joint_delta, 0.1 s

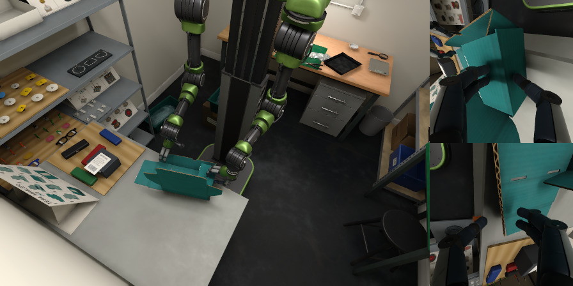R joints -11 -8 92 -13 -105 0, 414 -206 852, 37 -12 -92, 90 28 33, 50, tips 0 -33 146, 12 35 147, -12 33 147. L joints -6 -11 99 -2 -79 -82, 416 102 885, 13 -63 -76, 6 77 -63, 40, tips 0 29 146, 12 -28 147, -12 -28 147. Torso joints 787. Base. Camera 959 331 1979, -55 -24 -80, -48 88 6

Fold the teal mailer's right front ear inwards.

R500500500500501501490t500506499i500495499m500495499 L499500497498502501497t500500499i500506499m500500500 B500500500
